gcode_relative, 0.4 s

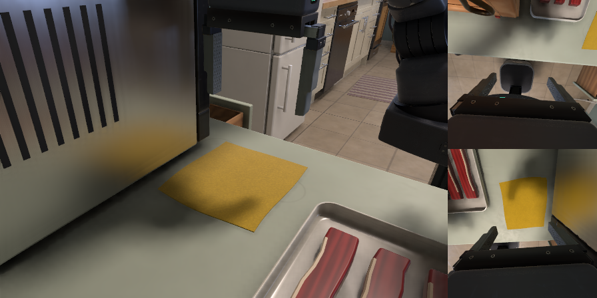R 569 -331 996, 0 0 -100, 3 -100 0, 110. L 444 -45 1054, 0 0 -100, 0 -100 0, 110. Camera 902 -153 1130, -72 -48 -49, -57 82 2

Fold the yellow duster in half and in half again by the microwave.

T1 G91 G1 X15.1 Y-4.5 Z-42.9 A-0.4 B0.1 C0.0 S92.0
T2 G91 G1 X0.3 Y0.1 Z-0.2
